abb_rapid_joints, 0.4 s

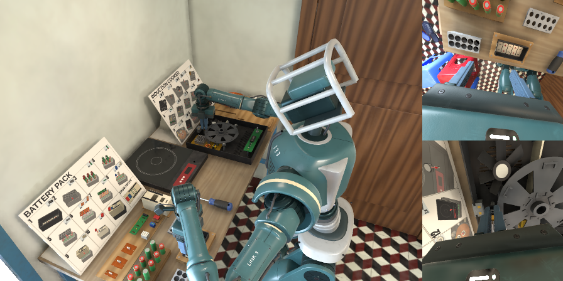R joints 62 32 -40 51 -130 98 86, 592 -372 857, 0 0 -100, -99 -16 0, 8. L joints 63 81 -54 134 -87 99 52, 312 312 970, 0 -1 -100, 1 -100 1, 80. Torso joints 374. Base. Camera -23 805 1856, 34 -69 -64, -91 -41 -4
T_ROB_R: MoveAbsJ [61.6,32.4,-40.2,51.3,-129.5,98.5,85.9], vmax, fine, tool0;
T_ROB_R: g_MoveTo 7.7;
T_ROB_L: MoveAbsJ [62.6,81.1,-54.2,133.6,-86.8,98.8,51.9], vmax, fine, tool0;
T_ROB_L: g_MoveTo 80.0;
Set_torso [373.6];
Set_base [0.0,0.0,0.0];

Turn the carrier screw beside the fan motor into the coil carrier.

T_ROB_R: MoveAbsJ [59.8,30.7,-34.7,51.7,-134.4,100.2,135.6], vmax, fine, tool0;
T_ROB_R: g_MoveTo 0.0;
